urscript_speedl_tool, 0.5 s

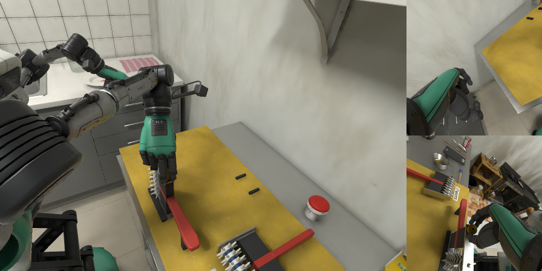R -64 393 383, 0 100 0, 16 0 -99, 20, tips 13 29 124, 25 64 126, 6 64 126, -10 43 56, -22 41 51. L -278 403 741, 0 100 0, -87 0 -49, 28, tips 16 -17 107, 16 -77 107, 6 -44 74, -10 -40 66, -22 -39 60. Base. Camera 613, 3 59 81, 100 -6 0

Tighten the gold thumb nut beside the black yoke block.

speedl(in_tool([-0.001, -0.001, -0.002, 0.00, 0.00, -1.83]), a=5) # right
rq_move(157) # right
set_thumb([0.001, -0.020, 0.000]) # right
set_index([-0.001, 0.020, 0.000]) # right
set_middle([0.000, 0.022, -0.001]) # right
set_ring([0.000, -0.006, 0.007]) # right
set_little([0.000, -0.002, 0.004]) # right
speedl(in_tool([0.000, 0.000, 0.000, 0.00, 0.00, 0.00]), a=5) # left
rq_move(181) # left
set_thumb([0.000, 0.000, 0.000]) # left
set_index([0.000, 0.000, 0.000]) # left
set_middle([0.000, 0.000, 0.000]) # left
set_ring([0.000, 0.000, 0.000]) # left
set_little([0.000, 0.000, 0.000]) # left
set_base([0.000, 0.000, 0.000])
